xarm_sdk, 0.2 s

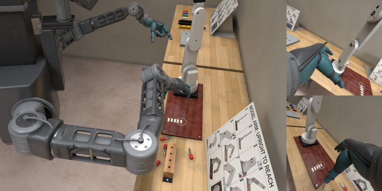R 570 56 225, 11 19 -98, 96 23 15, 96, tips 15 -12 123, 21 106 124, 4 106 125, -13 107 122. L 606 458 296, 19 -75 -63, -94 -31 9, 72, tips 15 12 123, 15 -105 124, 6 -43 75, -10 -40 66. Base. Camera 252 -843 978, 15 76 -63, 98 -17 3
right.set_servo_cartesian([570.4, 55.7, 224.9, 171.0, -9.1, 105.1])
right.set_gripper_position(850)
right.move_thumb(15.0, -12.0, 123.1)
right.move_index(21.1, 105.6, 124.2)
right.move_middle(4.0, 106.3, 125.3)
right.move_ring(-12.5, 106.7, 121.6)
left.set_servo_cartesian([605.6, 458.4, 296.4, 171.5, -50.3, -65.0])
left.set_gripper_position(635)
left.move_thumb(15.1, 12.3, 123.0)
left.move_index(15.1, -105.4, 123.7)
left.move_middle(6.3, -43.4, 74.5)
left.move_ring(-10.0, -40.0, 66.0)
base.move(0.0, 0.0, 0.0)

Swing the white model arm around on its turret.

right.set_servo_cartesian([570.5, 55.7, 225.2, 171.0, -9.1, 105.1])
right.move_thumb(14.9, -12.0, 123.1)
left.set_servo_cartesian([610.9, 460.4, 299.4, 173.6, -50.8, -66.6])
left.move_thumb(15.0, 12.0, 123.1)
left.move_index(15.5, -105.7, 124.2)
left.move_middle(6.2, -43.6, 74.2)
left.move_ring(-10.0, -40.0, 65.9)
base.move(0.0, -0.1, 0.0)
